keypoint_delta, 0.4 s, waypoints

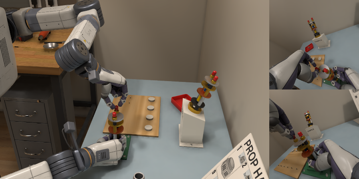R -59 611 745, 15 36 92, 99 -12 -11, 7, tips 22 32 124, 17 64 125, 7 44 73, -10 40 64, -22 40 58. L -55 496 770, 7 100 4, -88 8 -48, 2, tips 16 -34 122, 16 -59 123, 6 -43 73, -9 -41 65, -21 -39 59. Base. Camera 1475, 0 50 87, 100 -1 0

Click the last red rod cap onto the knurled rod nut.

R502513501492504499501504499t493498500i498500500m500500500r500500500l501500499 L503502500503499501495500497t502486495i502513496m500500494r499500494l501499496 B500500500
